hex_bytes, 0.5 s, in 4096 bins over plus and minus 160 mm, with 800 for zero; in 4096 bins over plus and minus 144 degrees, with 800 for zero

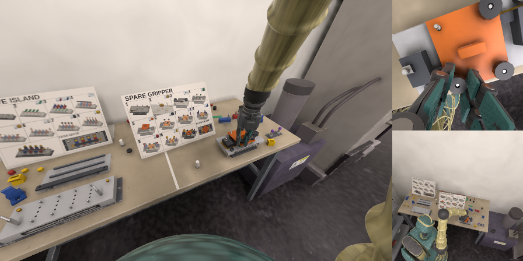R 211 409 443, -1 100 0, 98 1 -20, 20. Base. Camera 502, 0 63 78, 100 0 0

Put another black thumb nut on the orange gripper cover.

80C7FA802803801812BA6800800800
